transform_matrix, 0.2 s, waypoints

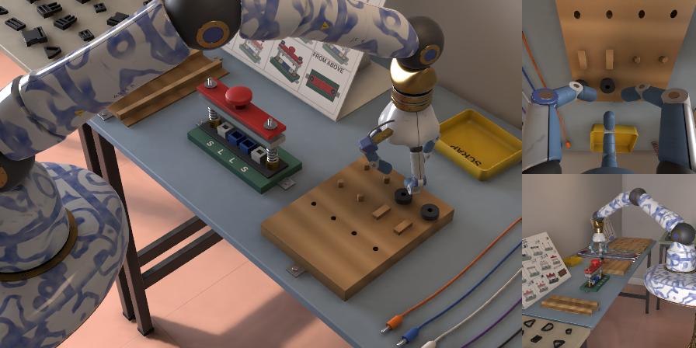R 590 -264 82, -1 0 -100, 52 86 0, 38, tips 0 -27 132, 23 14 133, -23 14 133. Base. Camera -204 -871 988, 47 57 -67, 74 -67 -5
matrix: -0.856 0.517 -0.006 0.590 0.517 0.856 0.001 -0.264 0.006 -0.002 -1.000 0.082; gripper: 0.038; thumb: 0.000 -0.027 0.132; index: 0.023 0.014 0.133; middle: -0.023 0.014 0.133
base: 0.000 0.000 0.000

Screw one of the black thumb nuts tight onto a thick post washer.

matrix: -0.858 0.514 0.003 0.590 0.514 0.858 -0.002 -0.267 -0.003 0.000 -1.000 0.070; gripper: 0.037; index: 0.023 0.013 0.132
